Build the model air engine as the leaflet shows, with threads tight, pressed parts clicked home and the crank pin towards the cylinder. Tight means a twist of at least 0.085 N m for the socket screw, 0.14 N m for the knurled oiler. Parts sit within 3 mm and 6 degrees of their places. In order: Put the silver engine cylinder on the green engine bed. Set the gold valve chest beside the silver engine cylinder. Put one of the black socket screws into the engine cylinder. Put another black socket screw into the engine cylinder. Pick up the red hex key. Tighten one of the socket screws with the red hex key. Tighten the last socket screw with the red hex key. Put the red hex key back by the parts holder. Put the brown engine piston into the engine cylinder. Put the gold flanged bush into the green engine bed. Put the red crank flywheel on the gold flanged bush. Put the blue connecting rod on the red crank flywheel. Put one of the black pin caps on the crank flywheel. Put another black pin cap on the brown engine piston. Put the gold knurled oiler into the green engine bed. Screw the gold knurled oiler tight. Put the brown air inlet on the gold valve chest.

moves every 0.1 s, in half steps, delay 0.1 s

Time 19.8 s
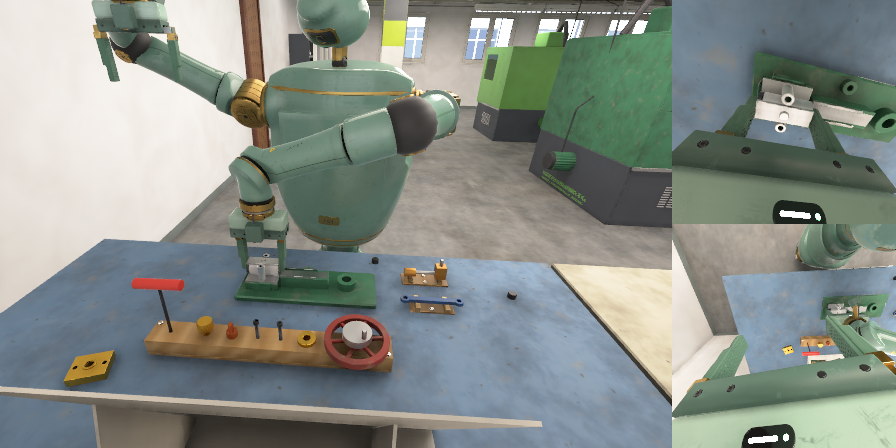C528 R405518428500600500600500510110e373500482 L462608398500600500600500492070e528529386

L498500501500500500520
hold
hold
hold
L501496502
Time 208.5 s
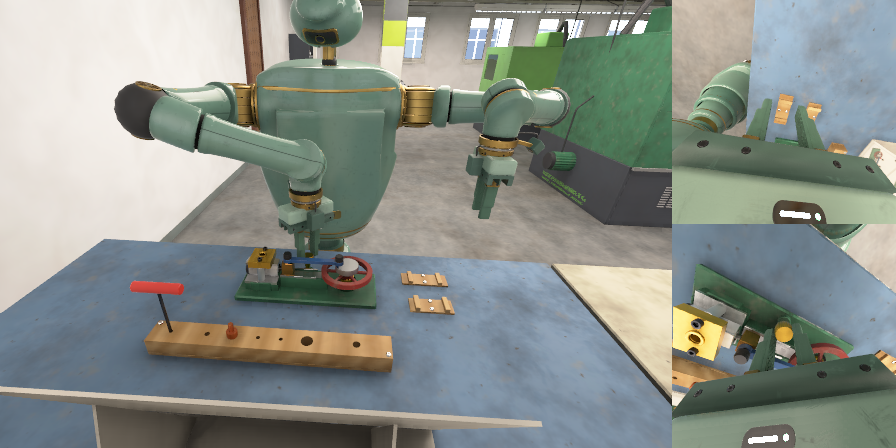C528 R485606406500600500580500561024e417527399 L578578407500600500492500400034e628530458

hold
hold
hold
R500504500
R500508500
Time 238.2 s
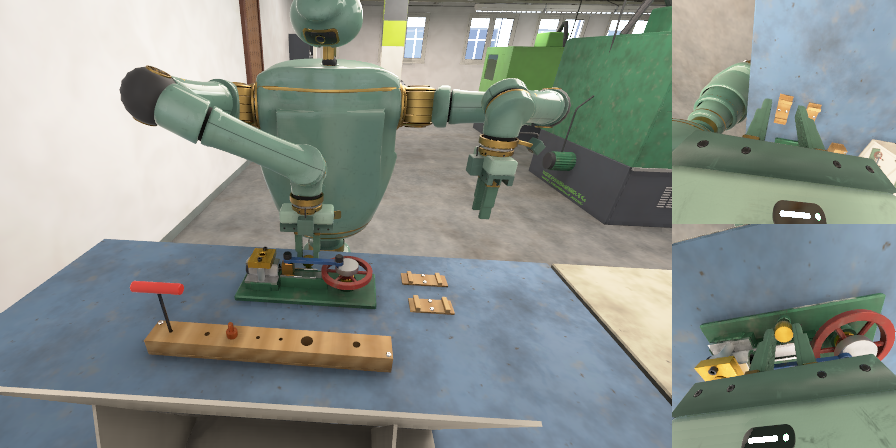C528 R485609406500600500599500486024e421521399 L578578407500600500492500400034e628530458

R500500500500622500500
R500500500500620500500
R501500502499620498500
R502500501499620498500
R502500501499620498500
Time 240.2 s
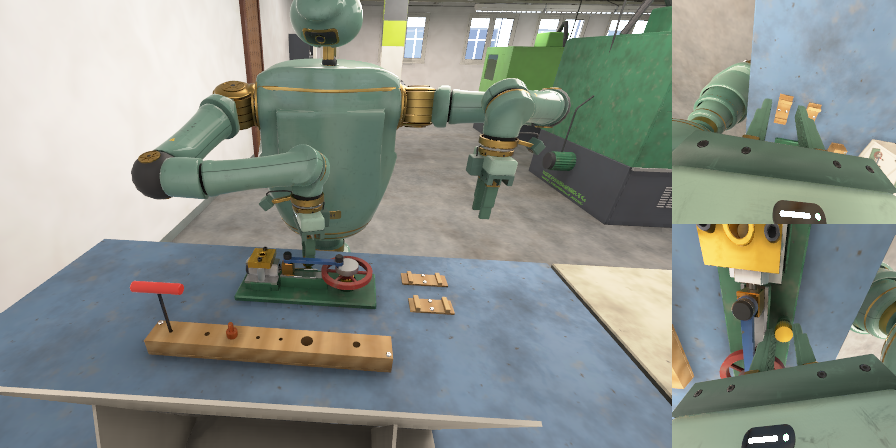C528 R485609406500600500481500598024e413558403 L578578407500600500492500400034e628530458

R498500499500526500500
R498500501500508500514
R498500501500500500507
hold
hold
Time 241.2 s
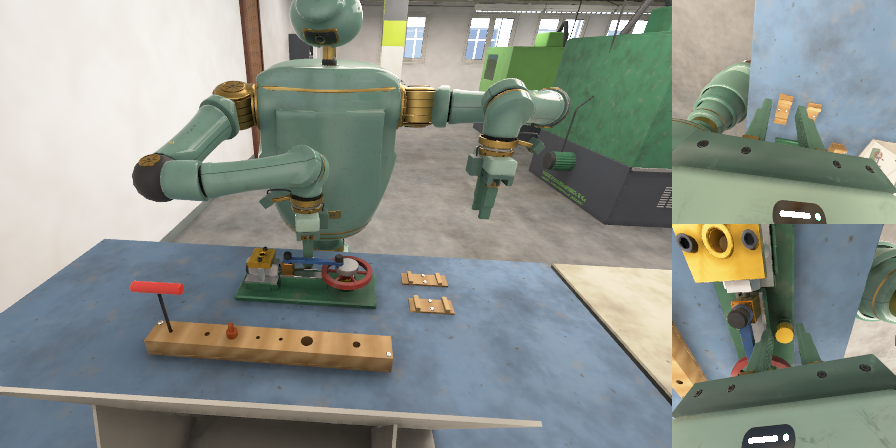C528 R485609406500600500484500599031e413560404 L578579407500600500492500400034e628531458

R500498500500388500500
R500498500500384500500
R498498501500384500500
R501498502500384500500
R501498502500384500500
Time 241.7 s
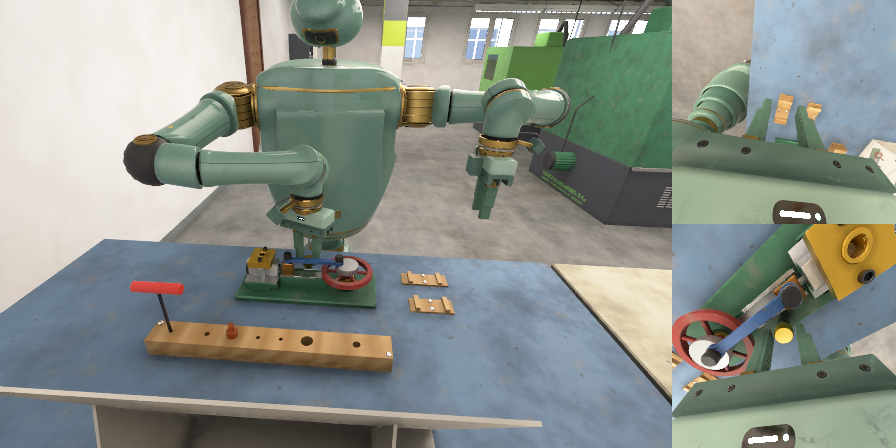C528 R485609406500600500407500537031e413550401 L578578407500600500492500400034e628530458

R500498500500384500500
R500498500500384500500
R501498502500384500500
R501498502502384499500
R500498500502384499500
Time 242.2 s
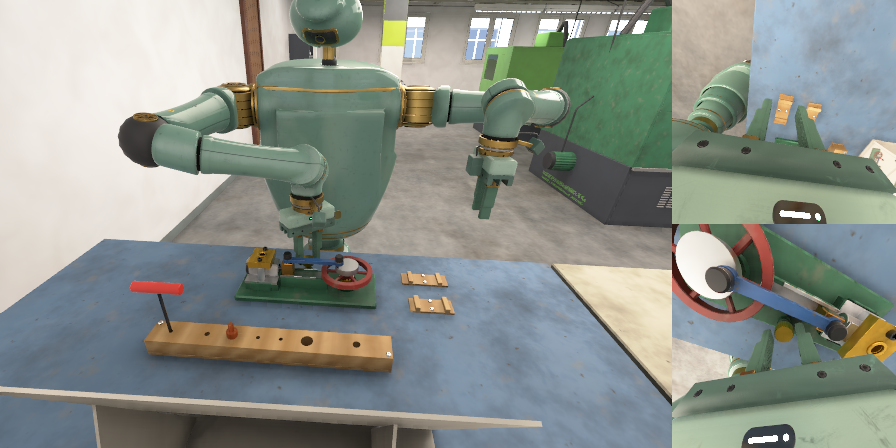C528 R485609406500600500423500437031e414540399 L578578407500600500492500400034e628530458

R500498500500384500500
R500500500500384500500
R500500500500386500500
R498498501500386500500
R498498501500384500500
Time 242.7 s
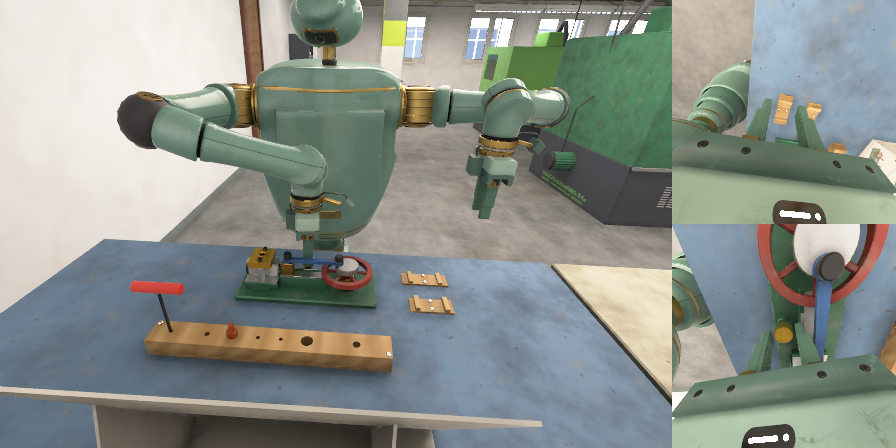C528 R485609406500600500517500402031e417531399 L578578407500600500492500400034e628530458

R500498500500384500500
R500498500500384500500
R498498501500384500500
R499498502500384500500
R501498502500384500500
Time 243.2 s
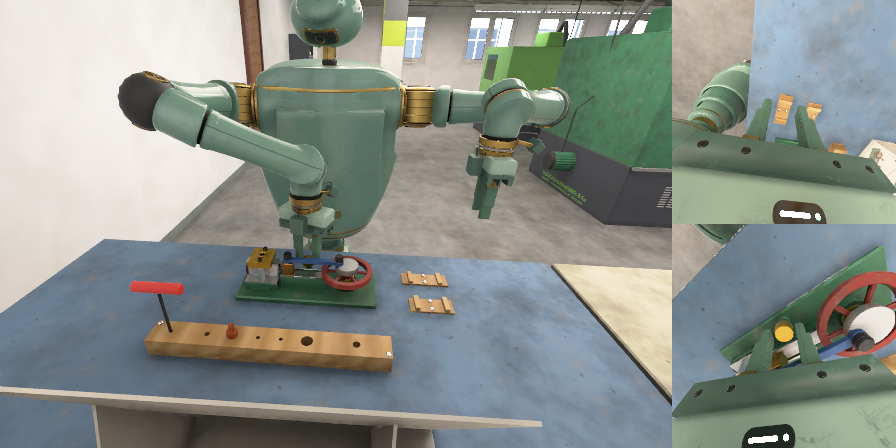C528 R485609406500600499595500468031e419523399 L578578407500600500492500400034e628530458

R500500500501384502500
R500500500501392502500
R500498500500432500500
R500498500500474500485
hold
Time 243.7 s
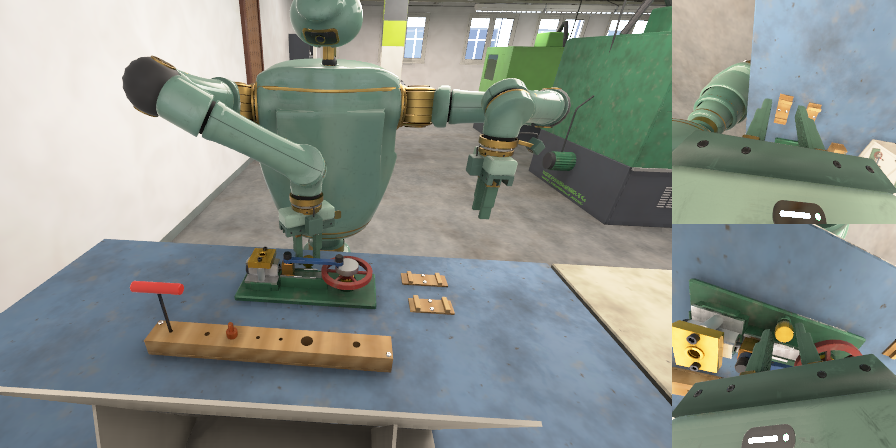C528 R485609406500600500587500549031e422517399 L578578407500600500492500400034e628530458

hold
hold
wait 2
R500500500500544500490
R500500500500590500500
R500500500500608500500
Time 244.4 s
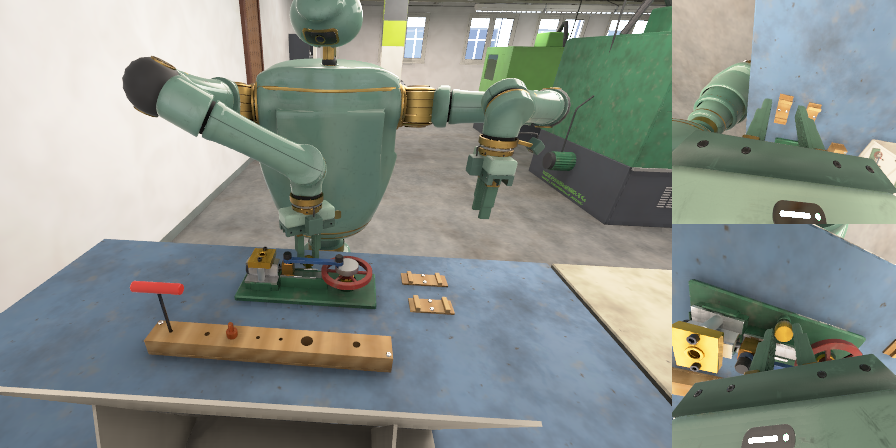C528 R485608406500600500592500539024e422518399 L578578407500600500492500400034e628530458

R500500500500608500500
R500500500500610500500
R500500500500610500500
R500500500500610500500
R500500500500610500500
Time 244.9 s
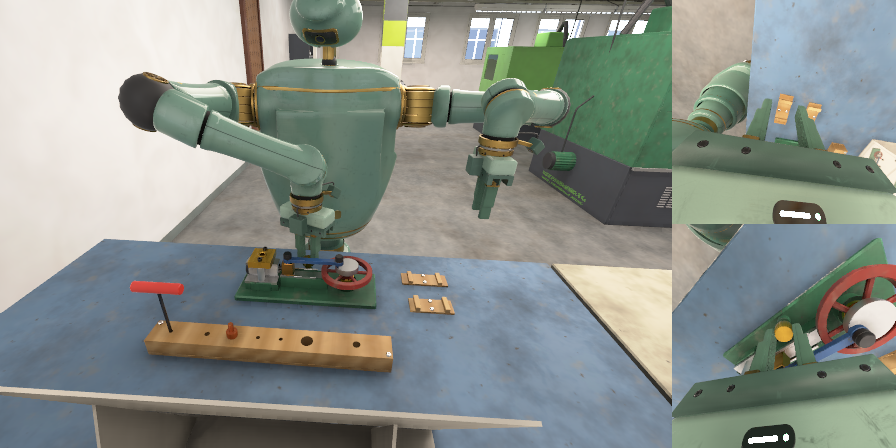C528 R485609406500600500582500443024e419524399 L578578407500600500492500400034e628530458

R500500500500608500500
R500500500500608500500
R500500500499610498500
R500500500499606498500
R500500500500590500500
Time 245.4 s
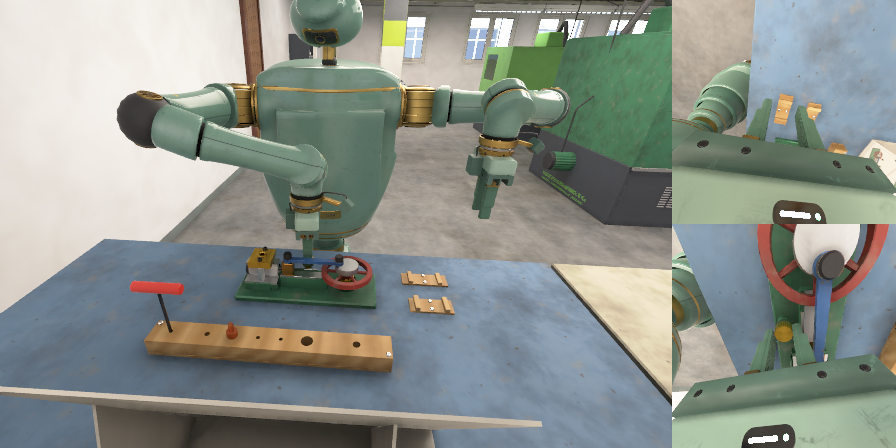C528 R485609406500600500496500400024e416532399 L578578407500600500492500400034e628530458

R500500500500570500500
R500500500500560500500
R500500500500560500500e494526502
R500500500500560500500
R500500500500560500500
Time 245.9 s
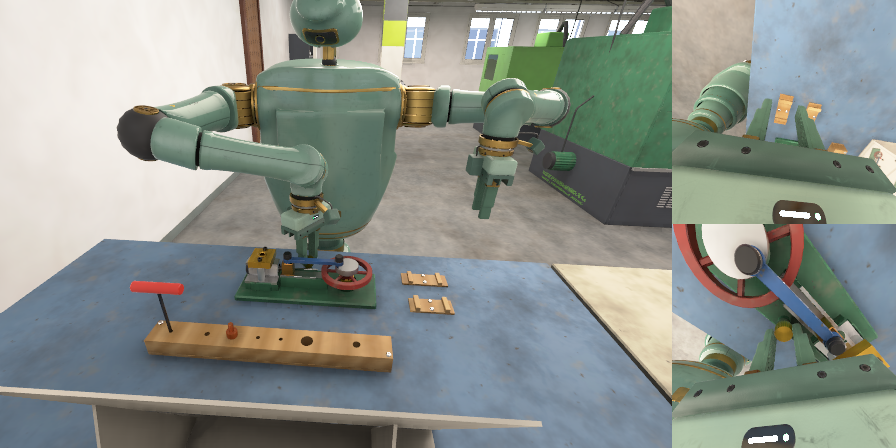C528 R485609406500600500434500425024e415538399 L578578408500600500492500400034e628531458

R502500499500560500500
R502500499500556500500
R500500500500534500500
R500500500500514500500
hold
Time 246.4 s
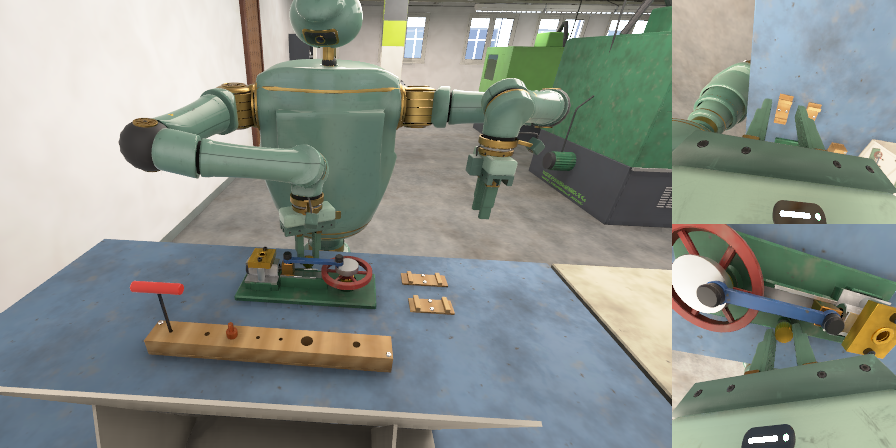C528 R485609406500600500407500462024e414542400 L578578407500600500492500400034e628531458

hold
hold
R499500502500500500515
R499496504500500500506
R501474502
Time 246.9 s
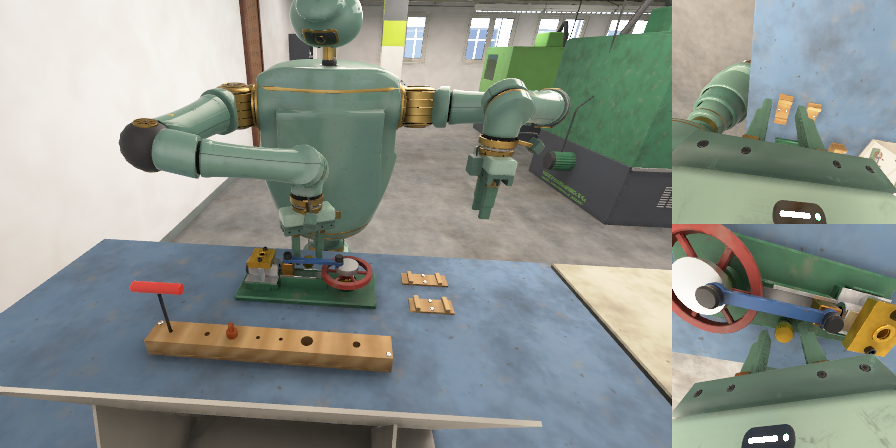C528 R485609406500600500407500463039e414542400 L578579407500600500492500400034e628531458

R499450498
R493434490500496500500
R486432479500488500500
R478452460500474500500
R469474440500464500503
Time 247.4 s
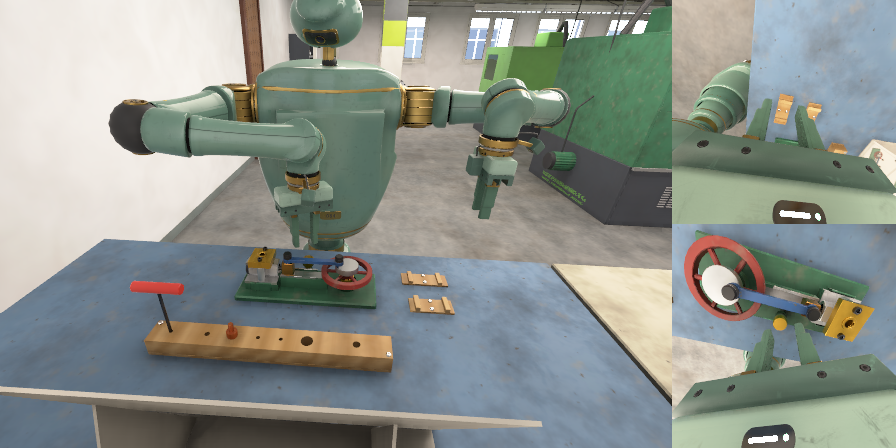C528 R483595403500600500409500458030e412534400 L578578407500600500492500400034e628531458

R458492425500454500500
R449500415500446500504
R446510411500444500500
R449514408498444501500
R451516408498444501500
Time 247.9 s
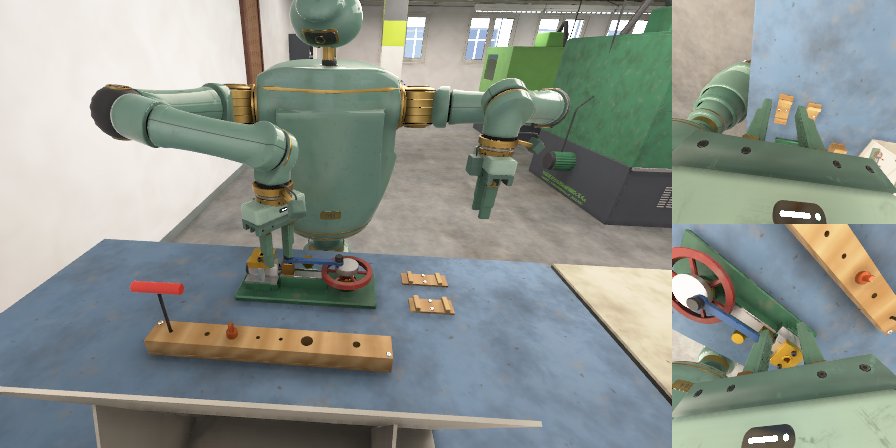C528 R471594382500600501437501422036e403529403 L578578407500600500492500400034e628531458

R450514410498444501503
R448512413498444501500
R449510417498446501500
R460508432498458501500
R474508453498472501500
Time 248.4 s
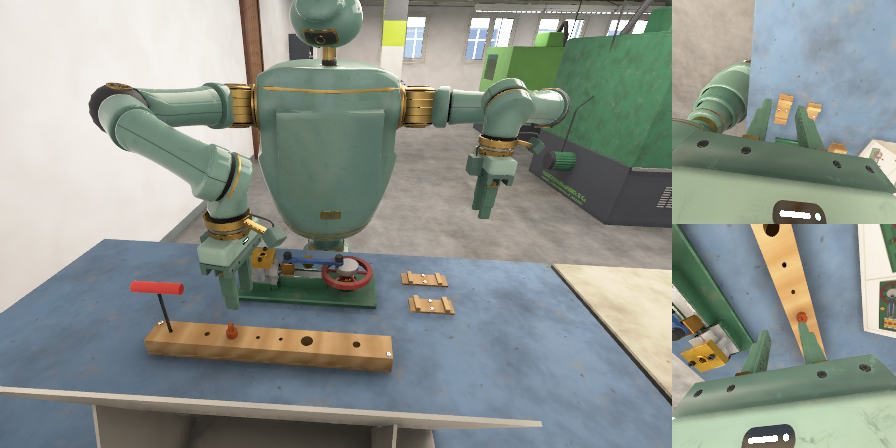C528 R458598359500600501482501402039e403528404 L578578407500600500492500400034e628531458

R489504474498484501500
R496502487498492501504
hold
hold
R501498502500500500497
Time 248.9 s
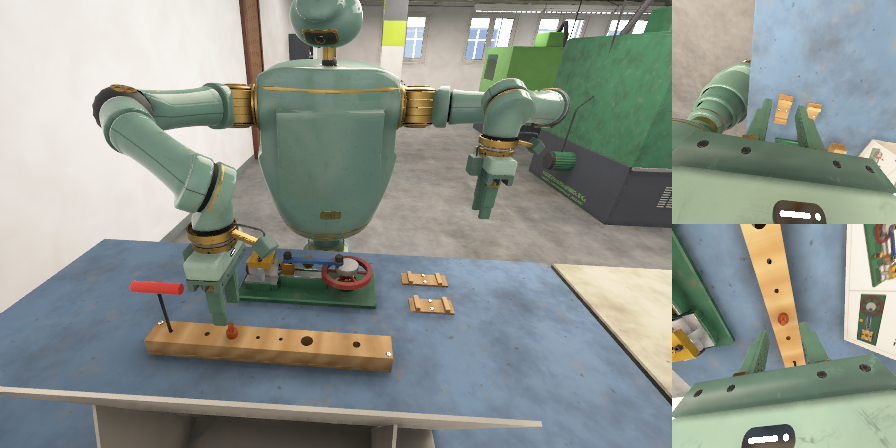C528 R455599353500600500492500400043e405529403 L578578407500600500492500400034e628531458

hold
hold
R500500500
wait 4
R502512501
R502526501
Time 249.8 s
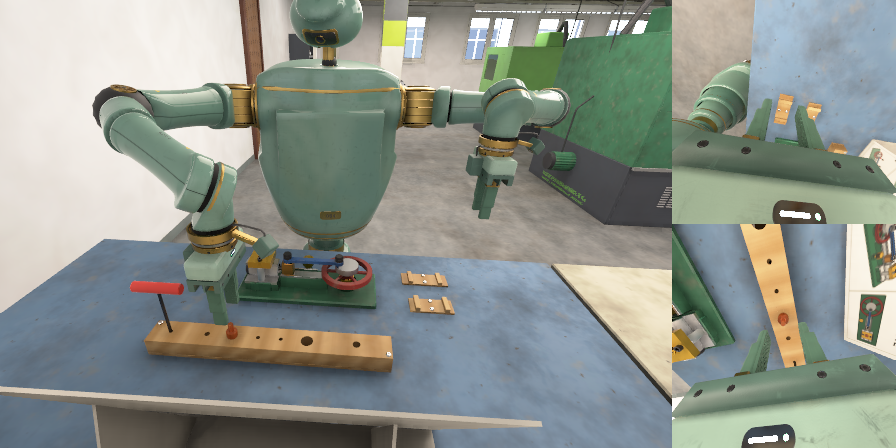C528 R455599353500600500492500400040e405529403 L578578407500600500492500400034e628531458

R500542500
R500548500
R500542500
R500530500
R501516502
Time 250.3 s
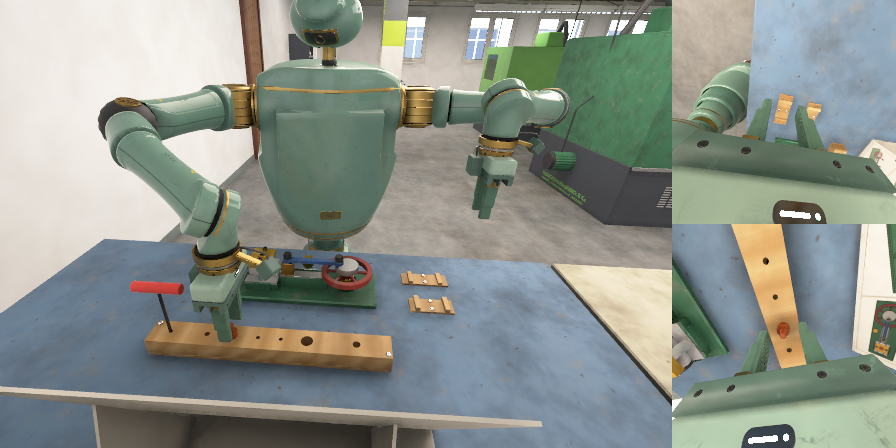C528 R456609353500600500492500400040e406534402 L578578407500600500492500400034e628531458

hold
R500500500
R500500500500500500489
hold
hold
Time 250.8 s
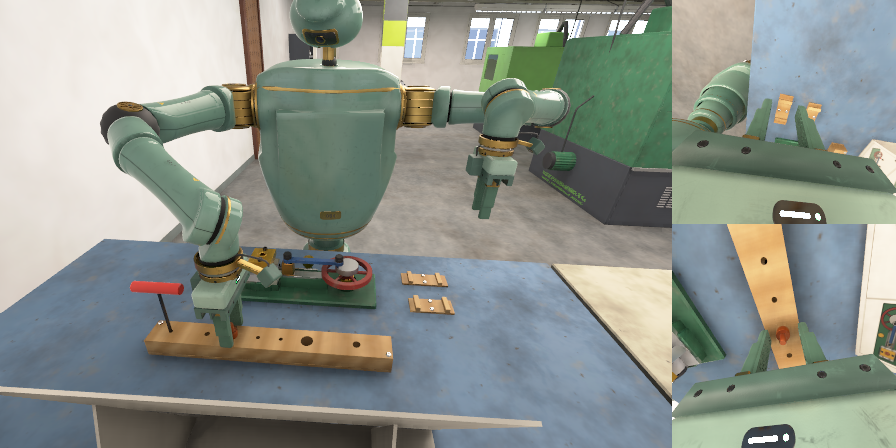C528 R456611353500600500492500400028e407536402 L578578407500600500492500400034e628531458

hold
R498500501500500500480
hold
hold
hold
hold
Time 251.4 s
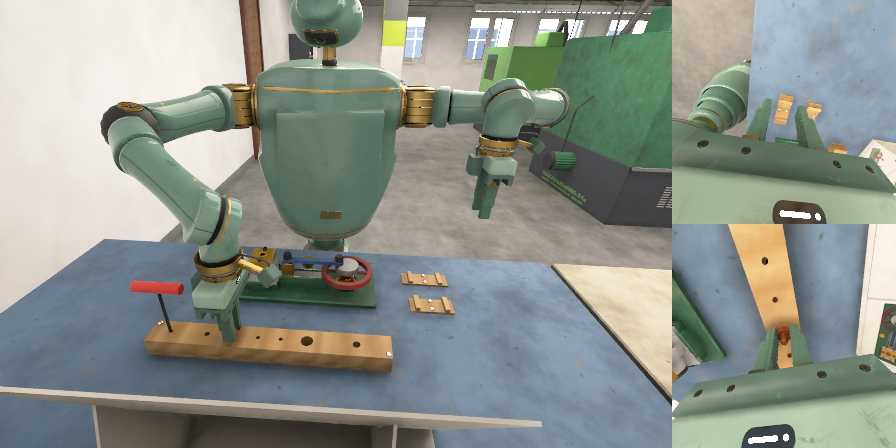C528 R456611353500600500492500400017e407536402 L578578408500600500492500400034e628531458

hold
R498478501500498500500
R497456505498494501500
R500448523498478501500
R506452544500458500500
R508454566502436499500
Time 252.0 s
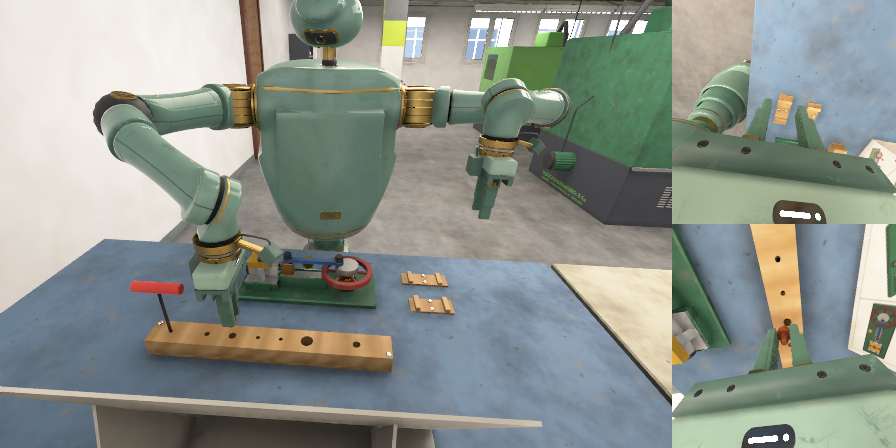C528 R456603356500600499504499400017e404531403 L578578407500600500492500400034e628531458

R511454582502418501500
R511460592502408501500
R513466598502404501500
R514470600502404499500
R513474598502406499500
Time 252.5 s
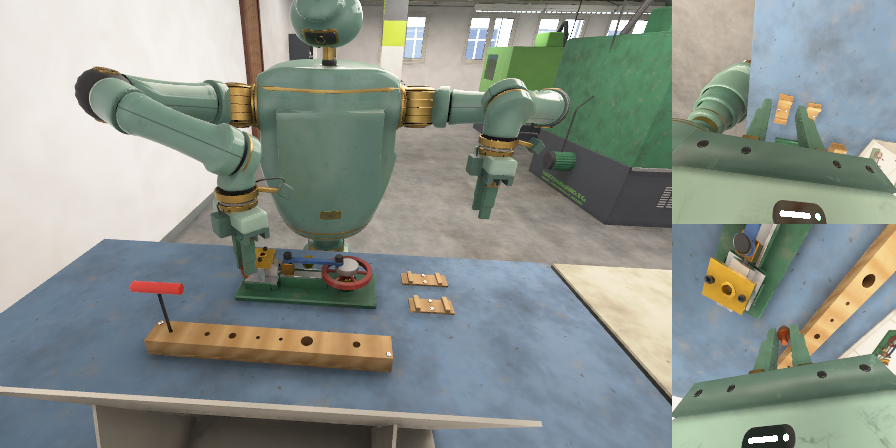C528 R459593378500600499573500431017e396522408 L578578407500600500492500400034e628531458

R512484588502414501500
R510496574502424501500
R506510552502448501500
R502520531502472499500
R500518516502488499500
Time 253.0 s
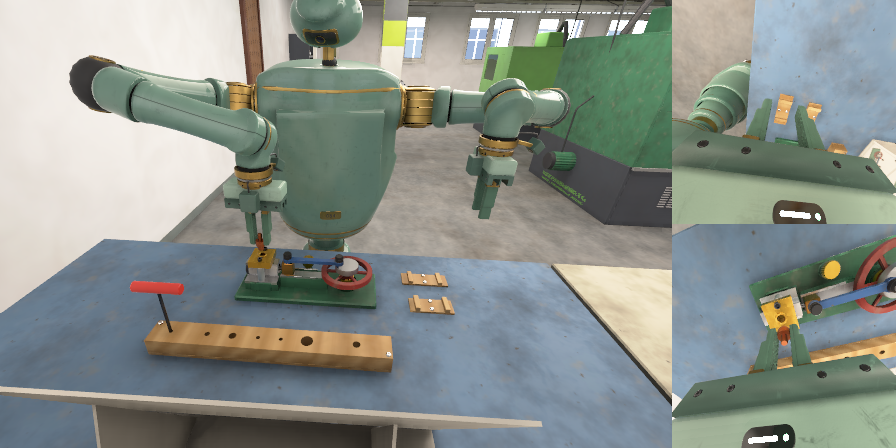C528 R461592396499600500599501488017e393518411 L578578407500600500492500400034e628531458

R500508508500494500500
R501502504
hold
hold
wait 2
R499500502
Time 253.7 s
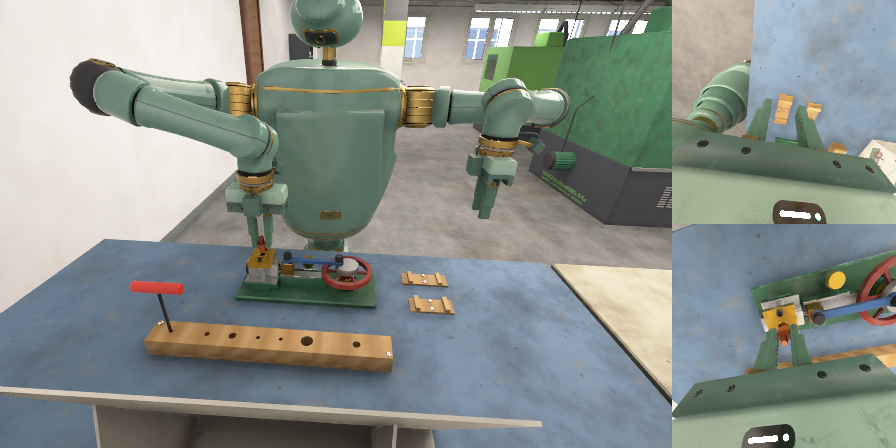C528 R461594398500600500600500492017e393519410 L578578407500600500492500400034e628531458

hold
R496504501
R498508501
R498510501
R501512502
R501512502
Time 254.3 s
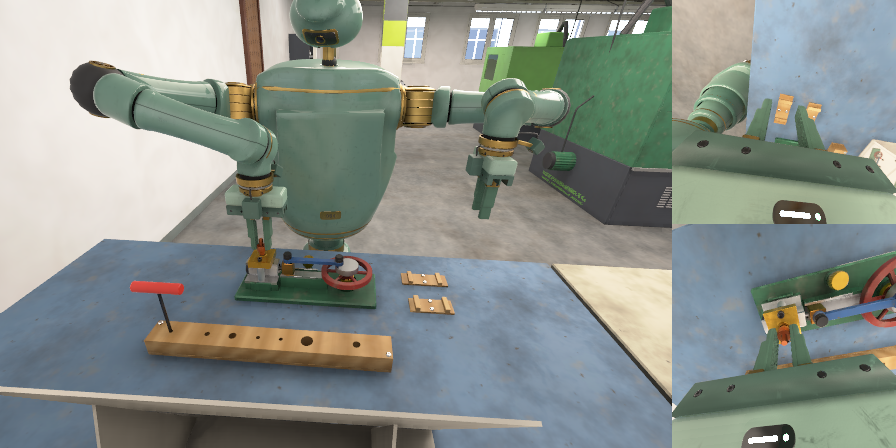C528 R461596398500600500600500492017e393520410 L578578407500600500492500400034e628531458

R500510500
R500510500
R499510502
R500498500
R500498500
